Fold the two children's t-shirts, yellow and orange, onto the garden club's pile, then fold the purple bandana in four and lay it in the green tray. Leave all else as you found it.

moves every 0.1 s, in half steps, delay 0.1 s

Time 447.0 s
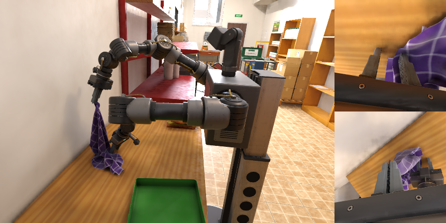C522 R415585485464592488548530582002e494519527 L435655488457587523454500411034e465567416

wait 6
L498506500500500498493
Le498496502
hold
L500506500
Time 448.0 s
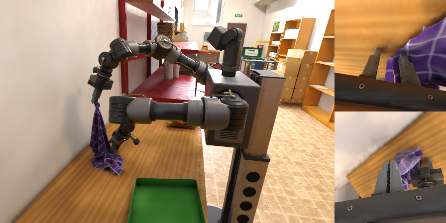C522 R415585485464592488548530582002e494519527 L435655488457588522454500411029e465567417

hold
L502506498500500500493
hold
L502506498500500500493
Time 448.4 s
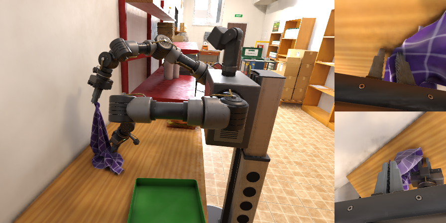C522 R415585485464592488548530582002e494519528 L435655488457587522454500411021e465566417

L500506498
L500506498500500498495
hold
L502508500500500498497
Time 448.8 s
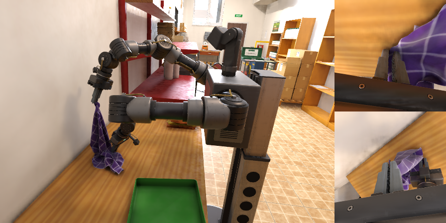C522 R415585485464592488548530582002e494519528 L434655487457587522454499411008e465567417

hold
L502506498
hold
hold
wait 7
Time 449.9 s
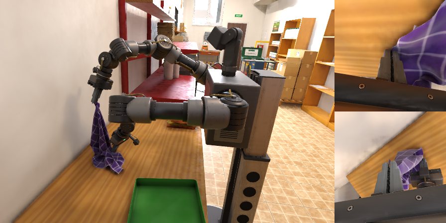C522 R415585485464592488548530582002e494519528 L434655487457587522454500411002e465567416

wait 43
R499502494498498500500 L503502492
R498504486496498501500 L504498483
R497508476494498501500 L506490471
R498510468494496501500 L509482462
R499512464494496501500 L511484452
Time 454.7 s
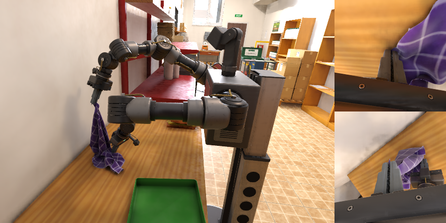C522 R414586482464592486548532582002e493520527 L435654485457588522454500411002e464566414

R499514462492496501500 L513490446
R497514464492496503500 L510498442e504490445
R496514468492494503500 L508502444e505494447
R498514474494494503500 L507504451e505496453
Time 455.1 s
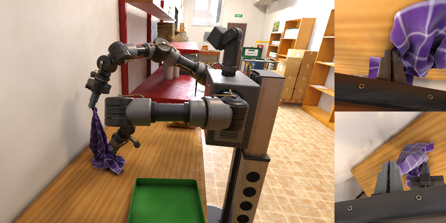C522 R414588475463591481545536582002e492523525 L437652474457588522454500411002e465564404

R499512480494496501500 L508506456e504504457
R500508484 L505506467e503504467
R499504490498498500500 L505506477500500500524e503504477
L502504488e502502488
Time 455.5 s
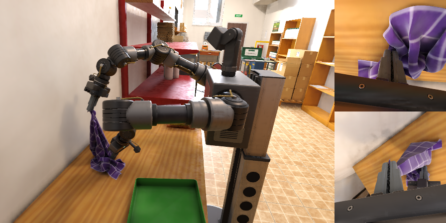C522 R413591471463590476542539582002e491525525 L439653466457588522454500411002e466564395

R502502500 Le501502496
hold
hold
hold
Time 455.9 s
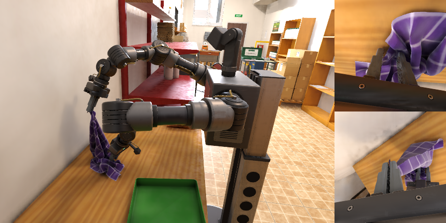C522 R414591470463590476542539582002e491526524 L439654464457588522454500411026e466564393

hold
hold
L502498502
L508486501498504500500
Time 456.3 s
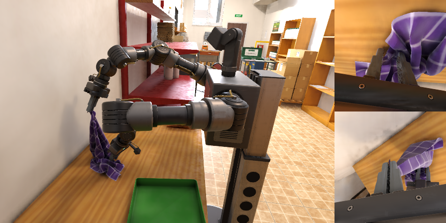C522 R414591470463590476542539582002e491526524 L439654464457588522454500411026e466564394

L516470502496508503506
L527450504492516503500
L534438513489522506500
L533442536484526504500e498440547
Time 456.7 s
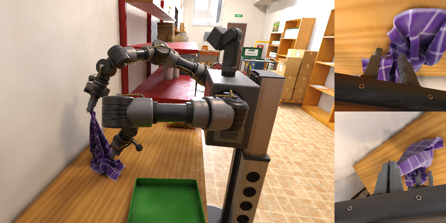C522 R413591470463590476542539582002e491526524 L443647465457588522447496415032e466560394

L528456559482528502500e497446577
L520472570484526500500e498460587
L516482568486520498500
L511490553490514499500
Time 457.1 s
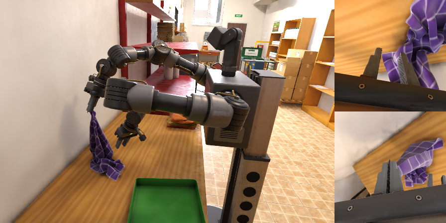C522 R414591471463590476542539582002e491526524 L447639476460589520434487426032e466550406

L509496537492510499500
L505498520
hold
hold
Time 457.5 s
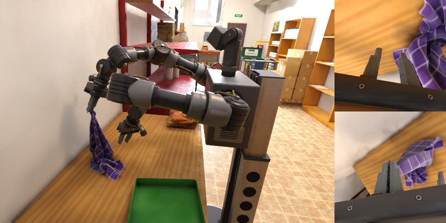C522 R414591470463590476542539582002e491526524 L449638482461590518429484431032e466548416

hold
hold
L493500507502496498503
L482502515501490494500
L467508527503482492500
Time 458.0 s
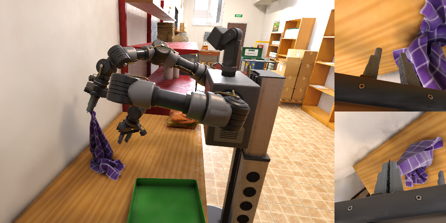C522 R414591470463590476542539582002e491526524 L448638483462591518430485430035e466548416

L456514534505476489495
L450524533504474487500
L447530524504474487500
L449542513505478489500
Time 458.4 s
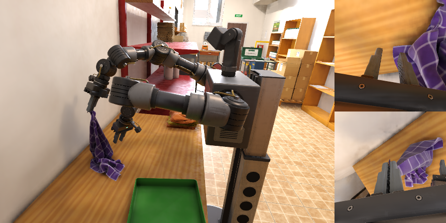C522 R414591470463590476542539582002e491526524 L439641489467593515441492420030e466552422

L452546507505482493500
L464546505505488495500e500532514
L474540504503492495500e501526510
L484528502
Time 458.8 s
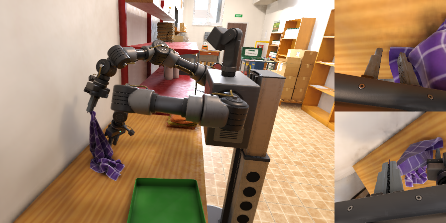C522 R413591470463590476542539582002e491526524 L431650490470594514450498413030e466560426

L490520499
L492514499
L494514497
L496512499
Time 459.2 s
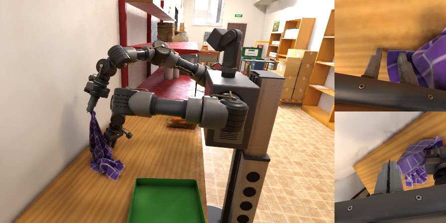C522 R414591470463590476542539582002e491526524 L429654490471595514451498413030e466563427

R500500500 L496508499
L496506499
hold
hold
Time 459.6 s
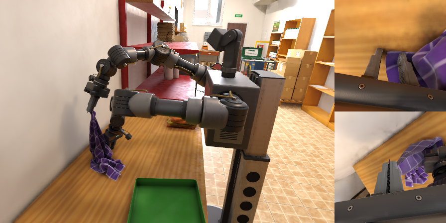C522 R414591470463590476542539582002e491526524 L428655490471595514451498413030e466565427

L500504500
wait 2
L500502498500500500494
L499502496500500500488
hold
L500504498500500500492
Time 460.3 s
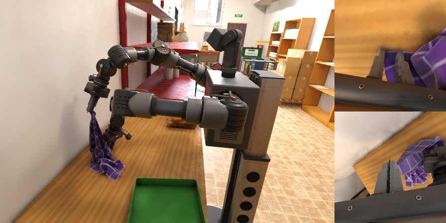C522 R414591470463590476542539582002e491526524 L428655490471595514451498413018e466565427

L500504498
L499504496500500500494
L499504496500500500494
L499504496
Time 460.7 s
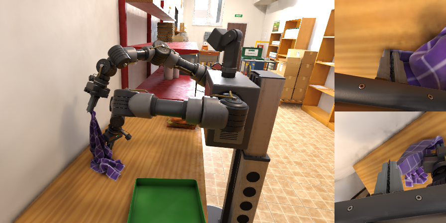C522 R414591470463590476542539582002e491526524 L428655489470594514451498413004e466565427

L497504496500500500495
L497504494
hold
hold
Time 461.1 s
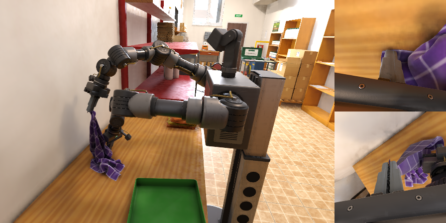C522 R414591470463590476542539582002e491526524 L427655489470594514451498413000e466565426

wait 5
L500496498502500498500
L499490496504500497524
L499488496504500499500
L500490498
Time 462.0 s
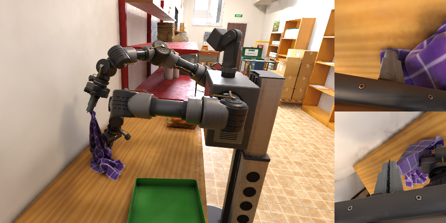C522 R413591470463590476542539582002e491526524 L427654488471595516451499413000e465564425

hold
hold
hold
hold
hold
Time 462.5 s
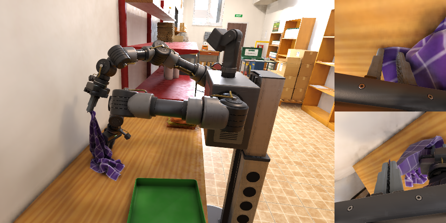C522 R413591470463590476542539582002e491526524 L427653488471594516451500413024e465564424

hold
L496504501
L492508501
L490510501
L494510503
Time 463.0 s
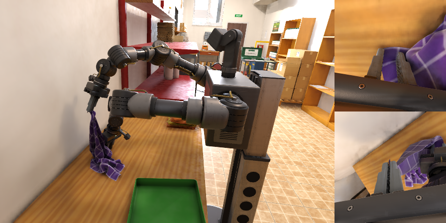C522 R414591470463590476542539582002e491526524 L426654488471594516451500413024e465564424

L496508503
L500506500
hold
hold
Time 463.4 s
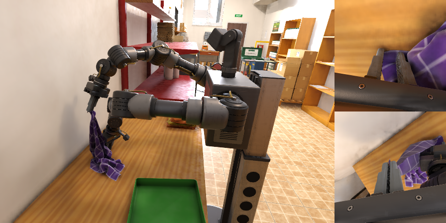C522 R414591470463590476542539582002e491526524 L425655489471594516451500413024e465565425

hold
hold
hold
L500506500500500500493
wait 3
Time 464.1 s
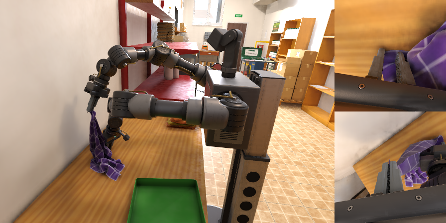C522 R414591470463590476542539582002e491526524 L425655488470594516451499413017e465565425

hold
hold
L502504500502500498496
hold
hold
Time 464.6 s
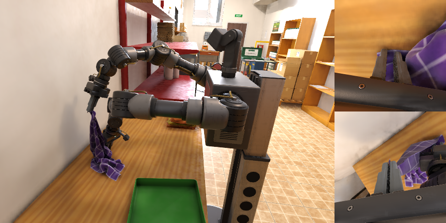C522 R414591470463590476542539582002e491526524 L425655488471594516451500413013e465565425

hold
L502506502500500500496
hold
hold
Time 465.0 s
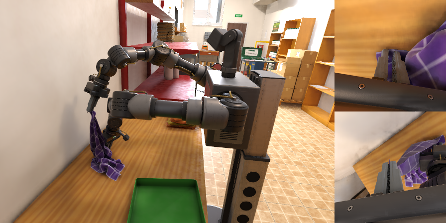C522 R414591470463590476542539582002e491526524 L425655488471594517451500413009e465565424

hold
L502506500500500498497
hold
L500506500500500500504
L500506500500500500495
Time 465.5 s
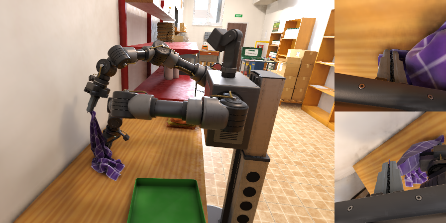C522 R414591470463590476542539582002e491526524 L425655489471594517451500413003e465565425

hold
hold
hold
hold
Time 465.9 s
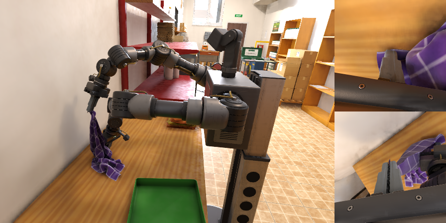C522 R414591470463590476542539582002e491526524 L425655489471594517451500413000e465565425

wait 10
L506504501
L513504504
L522504513
L529506518
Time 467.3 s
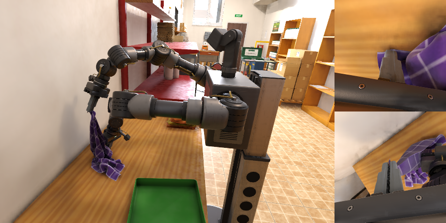C522 R413591470463590476542539582002e491526524 L427655489471594517451500413000e465565425

L533506522
L533506522
L533506522
L533506522e503500520
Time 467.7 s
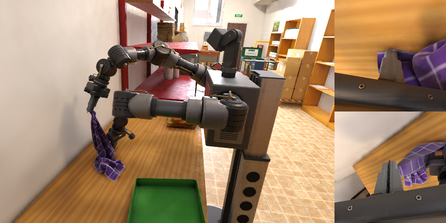C522 R414591470463590476542539582002e491526524 L432655493470594517451500413000e466566427

L536506523e503498522
L536506523
L529506518
L520506513
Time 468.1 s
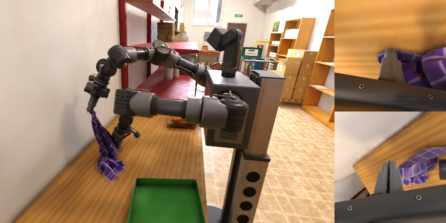C522 R414591470463590476542539582002e491526524 L439655497470594516451500413000e466565430

hold
L505506503
hold
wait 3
L505506503504500497514
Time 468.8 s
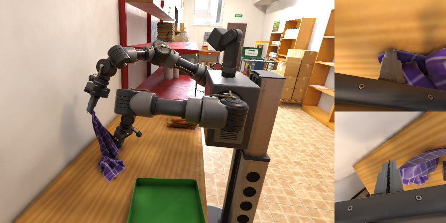C522 R414591470463590476542539582002e491526524 L440655499470594516451500413000e467565432

L505506507505502495517
L507506509507502495500
L505506507505500495512
L505506509
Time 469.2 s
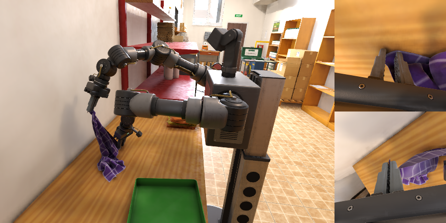C522 R414591470463590476542539582002e491526524 L441655500473594520450504413024e466566431

L503506510500500498509
L506506511
L505506509500500500509
L508504511500500500500
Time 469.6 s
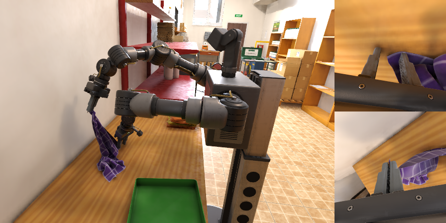C522 R414591470463590476542539582002e491526524 L442655502473594520451505413042e467566432

L505504509498500502500
L505506507494500503500
L503508504491498505500
L502508502490498503500
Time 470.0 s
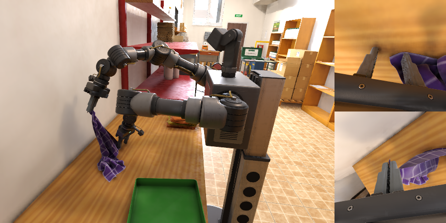C522 R414591470463590476542539582002e491526524 L443655503471594518451501413045e467566435

L502506502494498503500
hold
hold
L500506500
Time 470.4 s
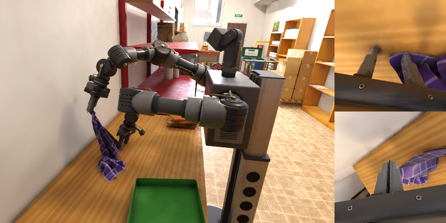C522 R414591470463590476542539582002e491526524 L443655503469594514452497412044e468566438

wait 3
L500506500498500500493
L497506496
L495506495500500500486
L492506489
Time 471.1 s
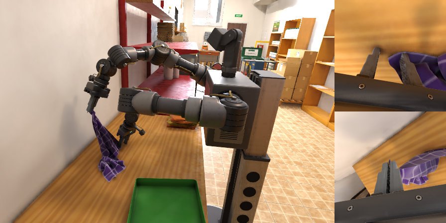C522 R414591470463590476542539582002e491526524 L443655504469594514452497413038e469566439

L495506491500500500493
L494506489
L497506490500500498493
L494506489
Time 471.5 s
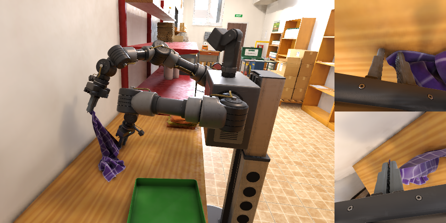C522 R414591470463590476542539582002e491526524 L442655502469594514452497413023e468566437

L495506493500500498493
L495504491500500500500
L495504493500500500497
L495504491
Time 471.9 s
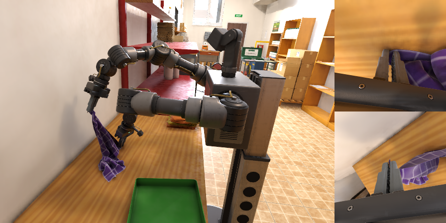C522 R414591470463590476542539582002e491526524 L442655500469594514452497413007e468566436

L497506492
L497506492
L497506492e500496498
hold
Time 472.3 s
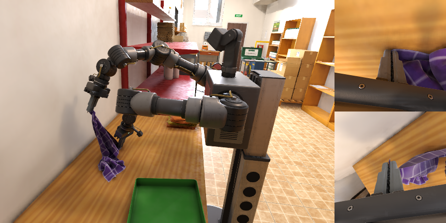C522 R414591470463590476542539582002e491526524 L441655499469594514452497413002e467566434

hold
hold
hold
R500498512500502500500 L500504498
R504494526502504500500 L502502498
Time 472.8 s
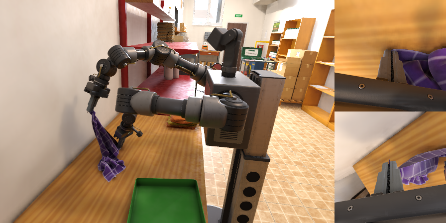C522 R414591470463590476542539582002e491526524 L441655499469594514452497412002e467565434

R508490545502508498500 L505498495500502500500
R513488561504510497500 L507492493502504502500
R515486575503514495500 L510486488502506502500
R517484580503514495500 L512480486502506502500
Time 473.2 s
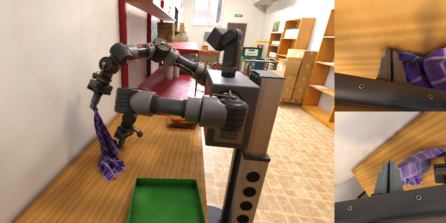C522 R415589480463591480547537580002e492523531 L442655498469594515450497413002e467564433

R522482582501518494500 L513476480500510500500
R526482581499518492500 L513474476500512500500
R529484581497520490500 L516472469500516498500
R533484580496520488500 L517468463500518498500
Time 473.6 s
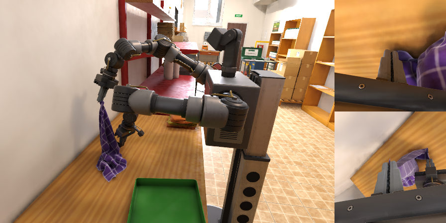C522 R419586496464592484557535574002e494519543 L444650494470594518444498417002e466561427

R537484578496522486500 L518462457498522498500
R541482575496522486500e526480559 L520456453498526500500
R546480568494524487500 L519450449498530500500e503456435
R551480560492526485500 L519444447496532499500e507450434
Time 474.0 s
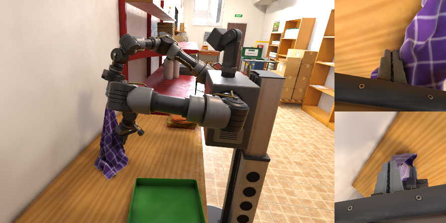C522 R427583511470594486570532564002e497515556 L448642486473594521432497427002e465555416

R551480547492526485500 L515438445496534499500e511448436
R548482538492524487500 L513434448496534499500e515448433
R547482530494522489500 L511432448496534499500
R546484526494522489500 L509430448496534499500
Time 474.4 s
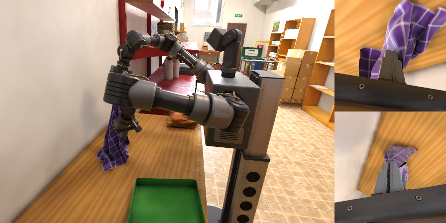C522 R436579520475596486582528549002e503512567 L451630475479595524417496444000e467545403

R545482522494520489500e526482529 L507430451496534499500
R545482522494520489500e532476524 L505428451494534501500
R545482520495520491500e529478522 L505424453494534501500
R543480516495520491500e525484523 L508424456496534501500
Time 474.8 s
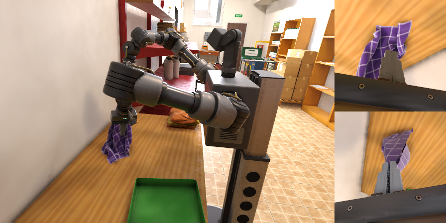C522 R445576525480597485590524536002e508509573 L452616465484595525406494465000e472536390

R540478511497518490500e526480514 L507422465496532501500
R535476507497518490500e527474504 L508422471496530501500
R535472503497518490500e527474502 L507418475496528501500
R533470501497518492500e523480503 L509418479496528501500
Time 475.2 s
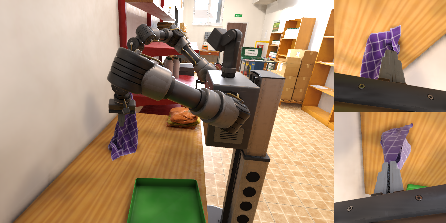C522 R453571527484598485595519523002e513505576 L454601458489596526401493486000e478526382

R531468502497516492500e520482501 L507416481494526503500
R529468502499516492500e523476495 L506418483494526503500
R526466500499516492500e527470490 L506416485494524503500
R524466499499514494500e527472488 L506416485494524503500
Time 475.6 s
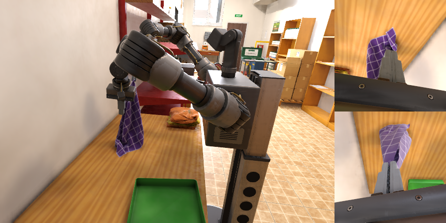C522 R458565527487598485598515512002e518501577 L455584455492597525401491505000e484517380

R522464499499514494500e522476487 L506414485494522503500e546434514
R522462499499512494500e526474482 L504414487494522501500e553428521
R522460499501512494500e529468478 L503414492494520501500e559424530
R520462501501512496500e527470478 L503416495494518503500e554432537
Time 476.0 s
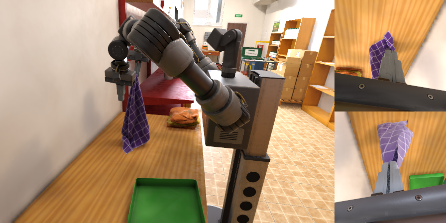C522 R463558527490598485599511503002e523495574 L456567452495597522403490520000e493505382

R516464500501510496500 L501422496494516503500e548444538
R512470498500508498500 L502434498494512503500
R506478499500506498500 L500452498496508501500
R504484499 L500470500496506501500
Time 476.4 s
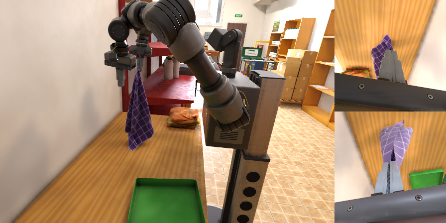C522 R466551527491599486600509496002e527491570 L456553451495598519405489530000e502494389

R502492500502502498500 L500486500
hold
hold
hold
